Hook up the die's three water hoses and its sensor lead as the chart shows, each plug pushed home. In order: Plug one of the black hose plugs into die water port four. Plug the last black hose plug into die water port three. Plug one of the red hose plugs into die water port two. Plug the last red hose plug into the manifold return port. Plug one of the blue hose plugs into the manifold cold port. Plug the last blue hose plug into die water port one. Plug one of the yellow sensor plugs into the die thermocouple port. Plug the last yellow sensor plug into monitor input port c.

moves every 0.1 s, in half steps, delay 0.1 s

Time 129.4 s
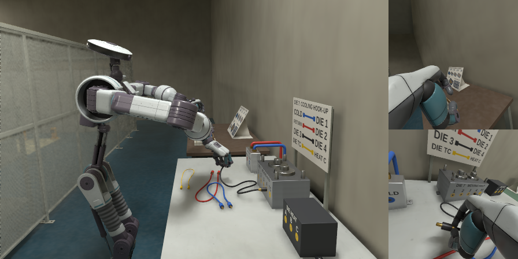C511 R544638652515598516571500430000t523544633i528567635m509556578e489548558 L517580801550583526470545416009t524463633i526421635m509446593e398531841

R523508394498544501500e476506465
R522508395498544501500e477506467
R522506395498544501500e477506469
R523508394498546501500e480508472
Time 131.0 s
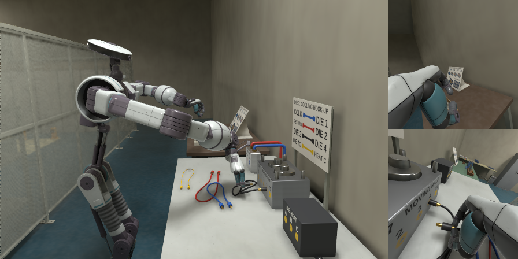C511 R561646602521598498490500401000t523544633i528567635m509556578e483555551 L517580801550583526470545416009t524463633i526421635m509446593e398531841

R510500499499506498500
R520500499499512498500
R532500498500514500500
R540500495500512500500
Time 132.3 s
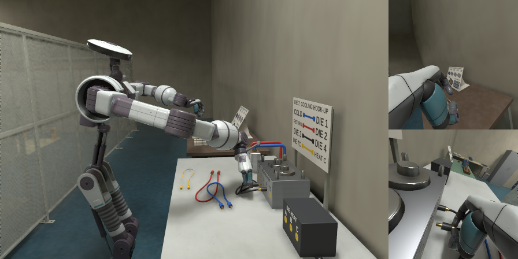C511 R571646601521598496480500402000t523544633i528567635m509556578e487556559 L517581801550583526470545416009t524463633i526421635m509446593e398531841

hold
hold
hold
R506500500
R512500499
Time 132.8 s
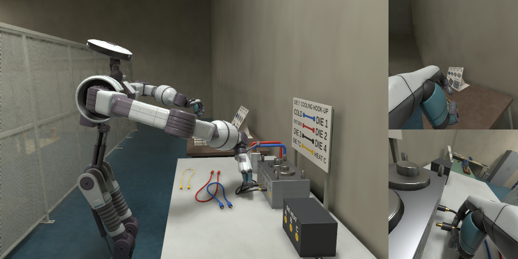C511 R571646601521598496480500402000t523544633i528567635m509556578e487556558 L517581801550583526470545416009t524463633i526421635m509446593e398531841

R515500500
R511500501
R511500501
R508500500
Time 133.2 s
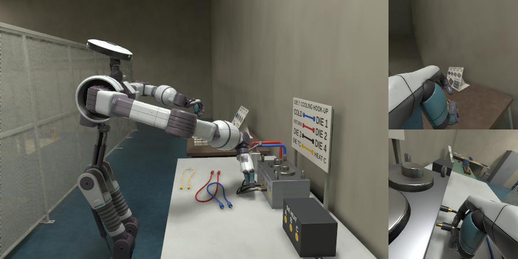C511 R574646601521598496480500402000t523544633i528567635m509556578e488557560 L517581801550583526470545416009t524463633i526421635m509446593e398531841

R506500500
hold
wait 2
R502500499
R506498500
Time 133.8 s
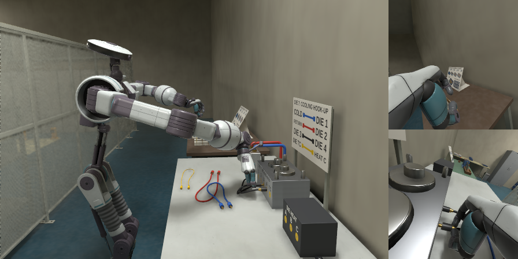C511 R575646601521598496480500402000t523544633i528567635m509556578e489557561 L517581801550583526470545416009t524463633i526421635m509446593e398531841

R511498501
R515498500
R516498500
R516500500
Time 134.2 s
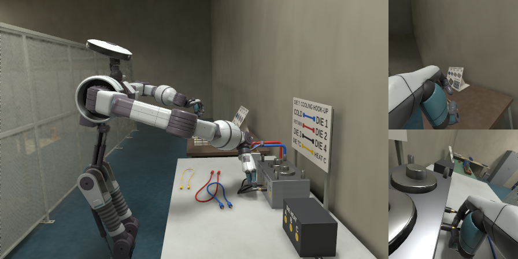C511 R576646601521598496480500402000t522545633i528567635m509556578e489557562 L517580801550583526470545416009t524463633i526421635m509446593e398531841

R516500500
R519498501
R521498501
R525498502t506525485i505476483
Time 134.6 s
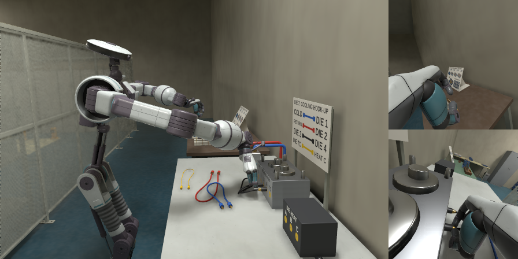C511 R577646601521598496480500402000t522545633i527568635m509556578e489557563 L517580801550582526470545416009t524463633i526421635m509446593e398531841

R521500503
hold
hold
hold
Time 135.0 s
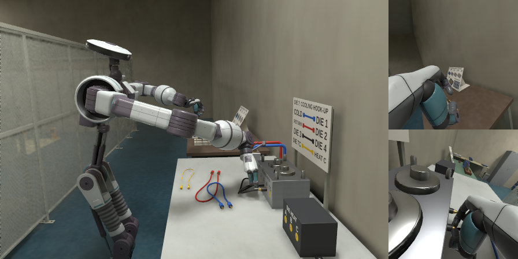C511 R578646601521598496479500402000t522545633i527568636m509556578e490558564 L516580801550582526470545416009t524463633i526421635m509446593e398531841

hold
R511498501
R504498501
R500500500e499492496
R498500501
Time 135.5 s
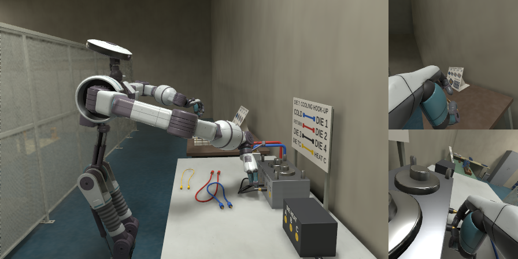C511 R578646601521598496479500402000t522545633i528568636m509556578e490558563 L517580801550582526470545416009t524463633i526421635m509446593e398531841

R498498501
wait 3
Rt505523486i504478485m500499501
R500498500t503512493i501491493m500499506
Rt502498499i499506498m500498512
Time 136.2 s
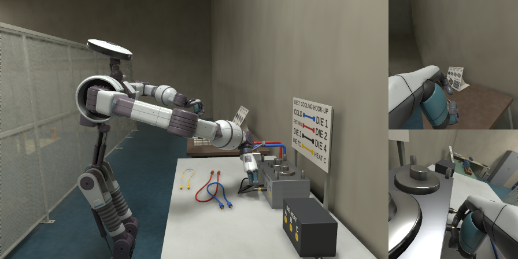C511 R578646601521598496480500402000t522545633i528568635m509556578e490557563 L517581801550583526470545416009t524463633i526421635m509446593e398531841

Rt502493500i499511500m500500510
Rt502492501i498511501m500500507
Rt502493501i499508501
Rt502495500i500502500m500500503
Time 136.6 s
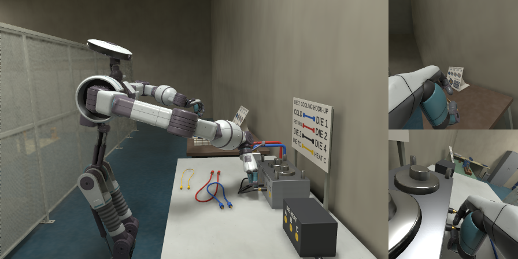C511 R578646601521598496480500402006t523540633i526577635m509555590e490557563 L517581801550583526470545416009t524463633i526421635m509446593e398531841

R498498501t500499500
R484478500t499501500i500499500
R466454505500498500500t499502500
R445438527499486496500
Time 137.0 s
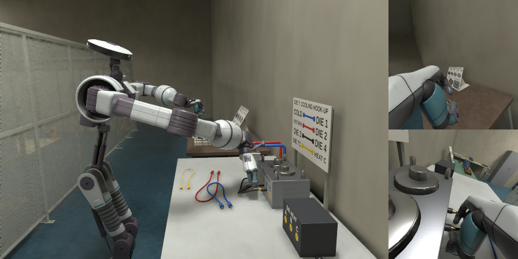C511 R577645601521598496480500402011t524536633i526579635m509555593e489556562 L517581801550583526470544416009t524463633i526421635m509446593e398531841

R432440555496470493500t500500499i500501500e486462462
R435458582494456491500t500499500e492466477
R443478596493448489500e500478492
R452494606495444489500e502490501
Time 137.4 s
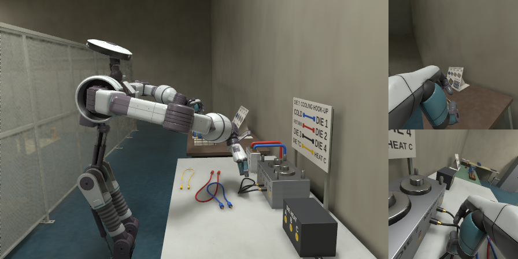C511 R567634608525597497493499400009t524537633i526579635m509555593e486549554 L517580801550583526470545416009t524463633i526421635m509446593e398531841

R454500606499442488500e505492505
R458498605502442491500e503490505
R456504605503442497500e504494507
R456506607505442503500e506494509
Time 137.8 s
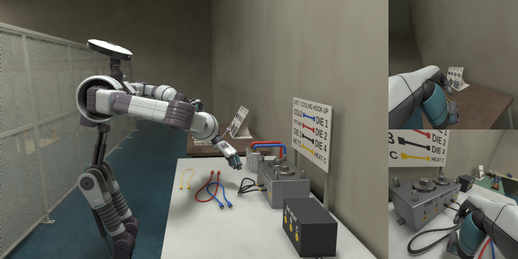C511 R556633632533594507537494407010t524536633i526580635m509555593e487547555 L517581802550583526470544416009t524463633i526421635m509446593e398531841

R456512605506442509500e509494512
R458518605506444513500e510494516
R461516603503444518500e513492524
R463518601501444520500e516490529
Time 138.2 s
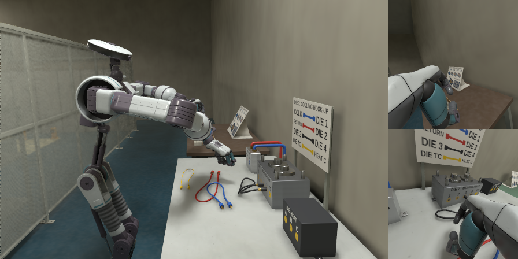C511 R546635655523595521570499429010t524536633i526580635m509555593e489546558 L517581801550583526470545416009t524463633i526421635m509446593e398531841

R463526595499444521500e519496534
R468538581498448517500e517502533
R478544566499452513500e512508528
R489554536500464508500e504518515
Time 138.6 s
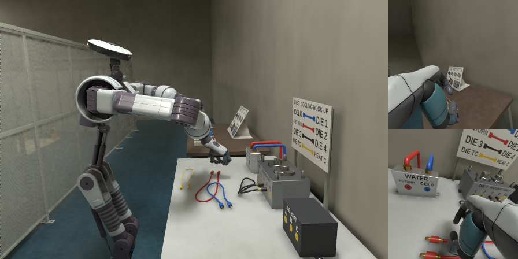C511 R538640674501597523592508461010t524536633i526580635m509555593e493545566 L517581801550583526470545416009t524463633i526421635m509446593e398531841

R495556514502476506500e499524502
R500536500503488503500
R501512498
hold
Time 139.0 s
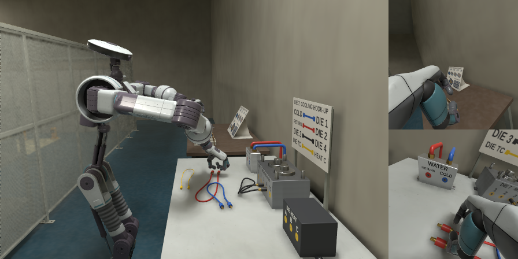C511 R536650679493597522597512478010t524536633i526580635m509555593e494549568 L517581801550583526470545416009t524463633i526421635m509446593e398531841

hold
R500510500
R500520500499500498500
R499530498
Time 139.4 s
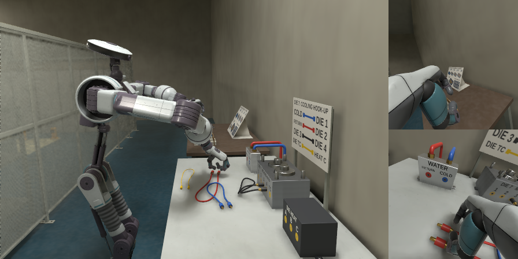C511 R536650679493597523597512479010t524536633i526580635m509555593e493549568 L517581801550583526470545416009t524463633i526421635m509446593e398531841

R501530498
R500526500e499512504
R498520501e502508506
R501510502
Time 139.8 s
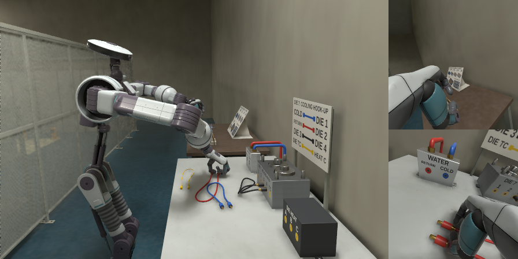C511 R536657678493597523597512479010t524536633i526580635m509555593e493553569 L517581801550583526470545416009t524463633i526421635m509446593e398531841

hold
hold
Rt500502500i500499500
Rt500505500i500495500
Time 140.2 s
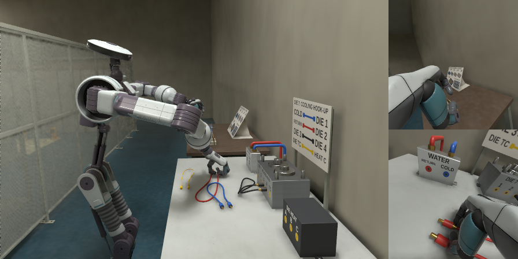C511 R536658679493597523597512479010t524537633i526580635m509555593e493553569 L517580801550583526470545416009t524463633i526421635m509446593e398531841

R500500500
Ri500495500
Rt500502500i501495500
Ri501495500
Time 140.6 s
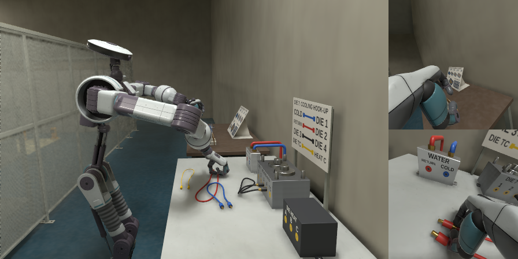C511 R536658679493597523597512479004t524541633i526576635m509555593e493554569 L517581801550583526470545416009t524463633i526421635m509446593e398531841

Rt500502500i501495500
Rt500503500i500498500
Rt500503499i500496498m500500499
Rt502513494i502488493m500500497
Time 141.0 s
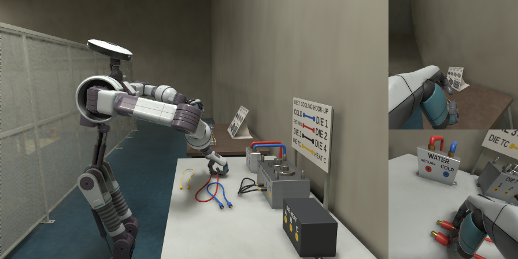C511 R536658679493597523597512479000t524542633i527571636m509555593e493554569 L517581801550583526470545416009t524463633i526421635m509446593e398531841

Rt503521488i504480487m500499496
Rt504524486i505477485m500500496
Rm500500496
Rt503524487m500500496
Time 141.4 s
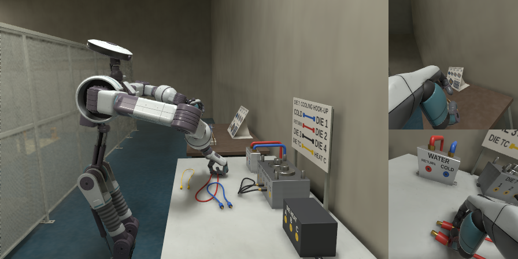C511 R536658679493597523597512479000t524545632i528569634m509554589e493554569 L517581801550583526470545416009t524463633i526421635m509446593e398531841

Rm500500496
Rt504524486i505477485m500500496
Rt504524486m500500496
R500496500
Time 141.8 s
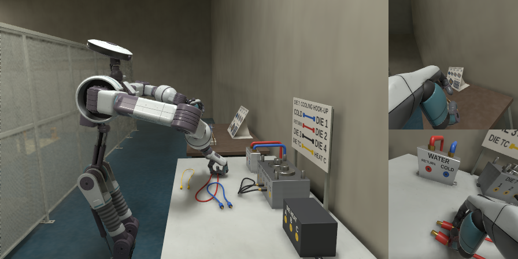C511 R536658679493597523597512479000t524545633i528569635m509555584e493554569 L517581801550583526470545416009t524463633i526421635m509446593e398531841

R500476500m500500497
R503452495500502500500e499470488
R508432477500514500500m500501498e496458478
R511426456499526498500e490458470
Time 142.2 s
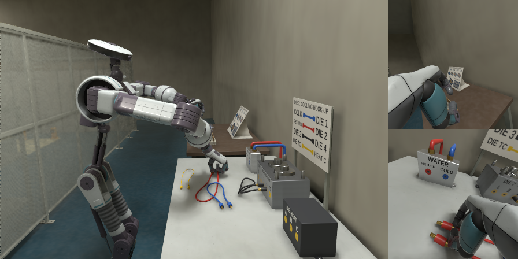C511 R536653678494597523597512479000t524545633i527568635m509555580e493551568 L517581801550583526470545416009t524463633i526421635m509446593e398531841

R518442435498540499500e487472466
R522460422497548497500e485484469
R523478417497552497500e489496474
R525484417497552497500e490500478
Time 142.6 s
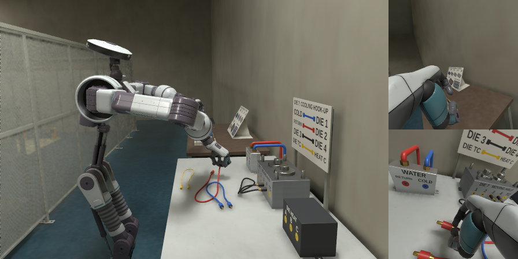C511 R540641667501597524589510455000t524545633i527568635m509555579e491545561 L517581801550583526470545416009t524463633i526421635m509446593e398531841

R526490419495552497500e491502484
R525492417495554497500e491504488
R523498417493554498500e494506491
R523504417494552500500e494510493
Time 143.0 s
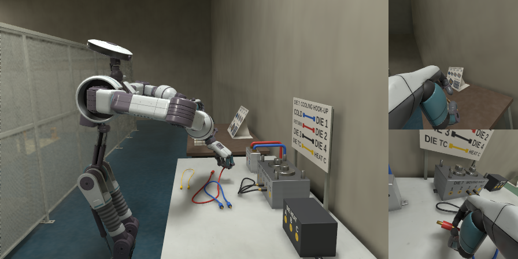C511 R546638650512597520567507426000t524545633i527568635m509555579e488545557 L517580801550583526470545416009t524463633i526421635m509446593e398531841

R526506419494552500500e497512495
R528508418494554500500e497512497
R526514420494554500500e499516502
R529516424494552500500e500518506
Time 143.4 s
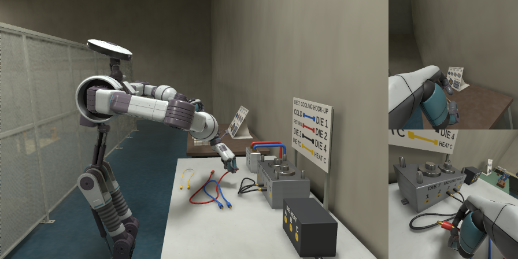C511 R551639633518598512535505407000t524545633i527568635m509555579e487547555 L517581801550583526470545416009t524463633i526421635m509446593e398531841

R532518433494548500500e504520514
R533524446494544500500e510522520
R531526469496534499500
R530522490498522499500
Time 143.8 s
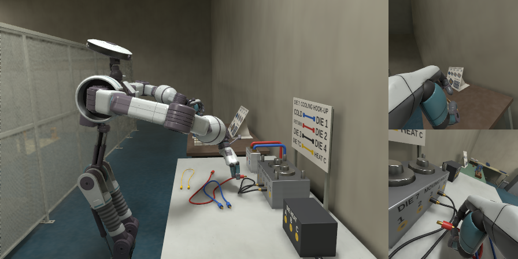C511 R557643618520598502502502400000t524545633i527568635m509555579e487551557 L517581801550583526470545416009t524463633i526421635m509446593e398531841

R523516500498512499500
R513512501498506501500
hold
hold
